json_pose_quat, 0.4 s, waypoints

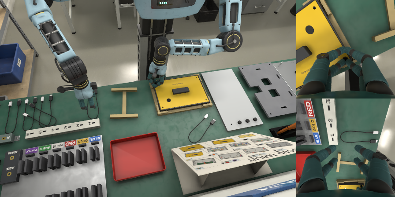R 364 -419 940, -1 0 -100, -100 1 1, 42, tips 19 -30 131, 19 29 131, -19 29 131, -19 -29 131. L 267 -89 860, 18 -10 -98, -50 -86 0, 0, tips 19 3 130, 19 -6 131, -19 -8 131, -19 7 131. Base. Camera 797 -282 1631, -49 15 -86, 22 98 5
{"right": {"position": [0.364, -0.419, 0.940], "rotation": [0.003, 0.705, -0.709, -0.006], "gripper": 0.042, "thumb": [0.019, -0.030, 0.131], "index": [0.019, 0.029, 0.131], "middle": [-0.019, 0.029, 0.131], "ring": [-0.019, -0.029, 0.131]}, "left": {"position": [0.267, -0.089, 0.860], "rotation": [0.025, 0.961, -0.259, 0.099], "gripper": 0.000, "thumb": [0.019, 0.003, 0.130], "index": [0.019, -0.006, 0.131], "middle": [-0.019, -0.008, 0.131], "ring": [-0.019, 0.007, 0.131]}, "base": [0.000, 0.000, 0.000]}

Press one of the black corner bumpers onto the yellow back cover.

{"right": {"rotation": [0.004, 0.705, -0.709, -0.005], "gripper": 0.043, "thumb": [0.019, -0.029, 0.131]}, "left": {"position": [0.267, -0.089, 0.859], "rotation": [0.027, 0.961, -0.258, 0.100], "gripper": 0.021, "thumb": [0.018, 0.018, 0.131], "index": [0.019, -0.019, 0.131], "middle": [-0.019, -0.020, 0.131], "ring": [-0.019, 0.020, 0.131]}}
